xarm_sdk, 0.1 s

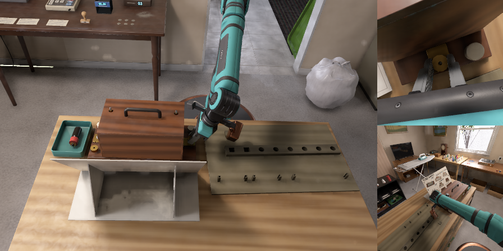R 537 -219 49, -12 -43 -90, -97 24 2, 25. Camera 1329 -367 954, -68 11 -72, 11 99 5
arm.set_servo_cartesian([536.7, -218.7, 48.5, 178.9, -26.4, -103.4])
arm.set_gripper_position(194)

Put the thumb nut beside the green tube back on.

arm.set_servo_cartesian([539.2, -220.7, 47.1, 179.8, -27.1, -137.8])
arm.set_gripper_position(4)
